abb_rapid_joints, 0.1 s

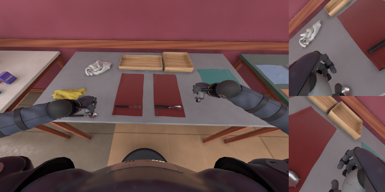R joints 28 73 -39 128 43 -68 54, 464 -310 103, 0 0 -100, 100 -3 0, 15, tips 17 26 107, 17 68 108, 6 44 74, -10 40 66, -22 39 60. L joints 52 84 -80 137 30 -57 71, 398 300 67, 0 0 -100, -100 0 0, 14, tips 17 -27 106, 17 -67 107, 6 -43 74, -10 -41 66, -22 -39 59. Torso joints 683. Base. Head 0 54. Camera 123 0 585, 58 0 -81, 0 -100 0
T_ROB_R: MoveAbsJ [28.1,72.9,-39.0,128.1,42.8,-68.2,54.2], vmax, fine, tool0;
T_ROB_R: g_MoveTo 15.0;
T_ROB_R: Set_thumb [17.2,25.8,106.8];
T_ROB_R: Set_index [17.2,68.0,107.5];
T_ROB_R: Set_middle [6.3,43.7,74.1];
T_ROB_R: Set_ring [-10.1,40.0,66.0];
T_ROB_R: Set_little [-21.6,39.3,59.6];
T_ROB_L: MoveAbsJ [51.9,84.4,-79.9,137.4,30.2,-57.2,71.4], vmax, fine, tool0;
T_ROB_L: g_MoveTo 13.7;
T_ROB_L: Set_thumb [16.7,-26.6,106.0];
T_ROB_L: Set_index [17.3,-67.3,107.4];
T_ROB_L: Set_middle [6.2,-43.4,73.7];
T_ROB_L: Set_ring [-10.2,-40.5,66.0];
T_ROB_L: Set_little [-21.6,-39.2,59.4];
Set_torso [683.3];
Set_base [0.0,0.0,0.0];
Set_head [0.0,54.4];

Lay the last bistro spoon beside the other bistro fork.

T_ROB_R: MoveAbsJ [28.1,72.8,-39.0,128.0,42.7,-68.3,54.2], vmax, fine, tool0;
T_ROB_R: g_MoveTo 15.1;
T_ROB_R: Set_thumb [17.1,25.2,106.6];
T_ROB_R: Set_index [17.7,67.5,107.5];
T_ROB_R: Set_middle [6.3,43.9,74.1];
T_ROB_R: Set_ring [-10.2,40.0,66.1];
T_ROB_R: Set_little [-21.0,39.5,59.0];
T_ROB_L: MoveAbsJ [49.5,91.3,-80.5,133.6,30.8,-47.1,68.7], vmax, fine, tool0;
T_ROB_L: g_MoveTo 13.9;
T_ROB_L: Set_thumb [16.7,-26.4,106.7];
T_ROB_L: Set_index [17.3,-67.2,107.3];
T_ROB_L: Set_middle [6.2,-43.4,73.8];
T_ROB_L: Set_little [-21.3,-39.3,59.5];
